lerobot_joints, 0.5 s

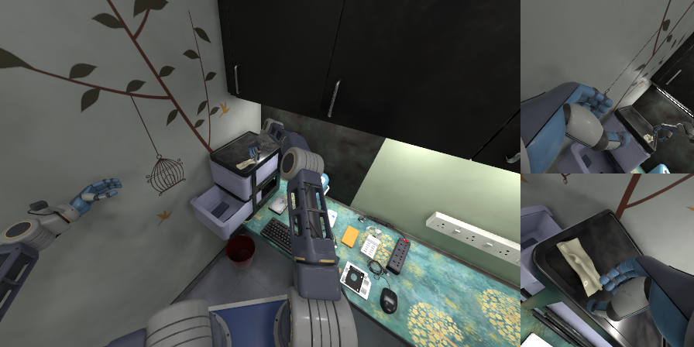R joints 11 62 27 43 1 53 -48, 911 -81 454, -4 -3 -100, 71 70 -5, 28, tips 13 19 104, 18 60 105, 3 60 105, -11 60 103. L joints 102 90 94 94 -4 43 5, 631 433 573, 32 -95 0, -95 -32 0, 44, tips 12 -11 104, 18 -68 106, 3 -68 105, -11 -68 102. Torso joints 759. Camera 146 -10 999, 75 -10 -65, -13 -99 0
{"right_j1.pos": 11.5, "right_j2.pos": 62.2, "right_j3.pos": 27.4, "right_j4.pos": 43.2, "right_j5.pos": 1.1, "right_j6.pos": 53.2, "right_j7.pos": -48.3, "right_grip.pos": 35, "right_thumb_x.pos": 12.8, "right_thumb_y.pos": 18.7, "right_thumb_z.pos": 104.4, "right_index_x.pos": 17.5, "right_index_y.pos": 59.6, "right_index_z.pos": 105.3, "right_middle_x.pos": 3.2, "right_middle_y.pos": 59.5, "right_middle_z.pos": 105.5, "right_ring_x.pos": -10.7, "right_ring_y.pos": 60.3, "right_ring_z.pos": 102.6, "left_j1.pos": 102.4, "left_j2.pos": 89.7, "left_j3.pos": 93.5, "left_j4.pos": 94.2, "left_j5.pos": -3.6, "left_j6.pos": 42.7, "left_j7.pos": 5.4, "left_grip.pos": 54, "left_thumb_x.pos": 12.2, "left_thumb_y.pos": -11.2, "left_thumb_z.pos": 104.1, "left_index_x.pos": 17.5, "left_index_y.pos": -67.7, "left_index_z.pos": 105.6, "left_middle_x.pos": 3.2, "left_middle_y.pos": -67.6, "left_middle_z.pos": 105.2, "left_ring_x.pos": -10.7, "left_ring_y.pos": -67.9, "left_ring_z.pos": 102.3, "t1.pos": 759.1}

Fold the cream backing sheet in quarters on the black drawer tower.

{"right_j1.pos": 10.7, "right_j2.pos": 63.0, "right_j3.pos": 26.7, "right_j4.pos": 41.7, "right_j5.pos": 0.6, "right_j6.pos": 54.1, "right_j7.pos": -47.8, "right_grip.pos": 36, "right_thumb_x.pos": 12.9, "right_thumb_y.pos": 18.6, "right_thumb_z.pos": 104.4, "right_index_x.pos": 17.6, "right_index_y.pos": 60.1, "right_index_z.pos": 104.8, "right_middle_x.pos": 3.3, "right_middle_y.pos": 59.7, "right_middle_z.pos": 105.5, "right_ring_x.pos": -10.7, "right_ring_y.pos": 60.3, "right_ring_z.pos": 102.6, "left_j1.pos": 102.4, "left_j2.pos": 89.7, "left_j3.pos": 93.5, "left_j4.pos": 94.2, "left_j5.pos": -3.6, "left_j6.pos": 42.7, "left_j7.pos": 5.4, "left_grip.pos": 55, "left_thumb_x.pos": 12.3, "left_thumb_y.pos": -11.0, "left_thumb_z.pos": 104.1, "left_index_x.pos": 17.5, "left_index_y.pos": -67.8, "left_index_z.pos": 105.6, "left_middle_x.pos": 3.3, "left_middle_y.pos": -68.0, "left_middle_z.pos": 105.1, "left_ring_x.pos": -10.7, "left_ring_y.pos": -68.4, "left_ring_z.pos": 102.3, "t1.pos": 759.1}
